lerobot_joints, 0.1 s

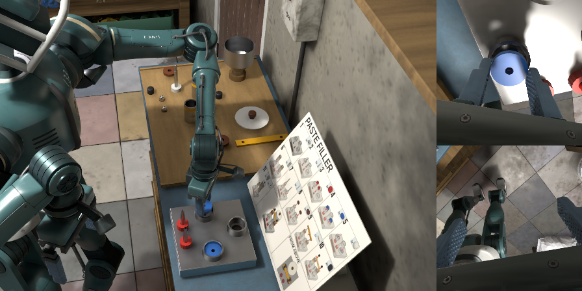R joints 118 70 -83 125 -62 110 -119, 310 -280 389, 0 0 -100, 0 -100 0, 110. L joints 85 34 -108 105 81 -72 71, 419 126 87, 0 1 -100, -3 -100 -1, 43. Torso joints 489. Base. Camera 695 -754 1227, -19 68 -71, 95 30 3
{"right_j1.pos": 117.8, "right_j2.pos": 70.1, "right_j3.pos": -83.3, "right_j4.pos": 125.2, "right_j5.pos": -62.0, "right_j6.pos": 110.4, "right_j7.pos": -119.2, "right_grip.pos": 100, "left_j1.pos": 85.1, "left_j2.pos": 34.4, "left_j3.pos": -107.8, "left_j4.pos": 104.5, "left_j5.pos": 80.6, "left_j6.pos": -71.6, "left_j7.pos": 70.6, "left_grip.pos": 39, "t1.pos": 488.6, "forward.pos": 0.0, "left.pos": 0.0, "turn_left.pos": 0.0}

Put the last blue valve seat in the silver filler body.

{"right_j1.pos": 117.8, "right_j2.pos": 70.1, "right_j3.pos": -83.3, "right_j4.pos": 125.2, "right_j5.pos": -62.0, "right_j6.pos": 110.4, "right_j7.pos": -119.2, "right_grip.pos": 100, "left_j1.pos": 84.8, "left_j2.pos": 34.3, "left_j3.pos": -107.8, "left_j4.pos": 104.1, "left_j5.pos": 80.5, "left_j6.pos": -71.4, "left_j7.pos": 70.3, "left_grip.pos": 30, "t1.pos": 488.6, "forward.pos": 0.0, "left.pos": 0.0, "turn_left.pos": 0.0}
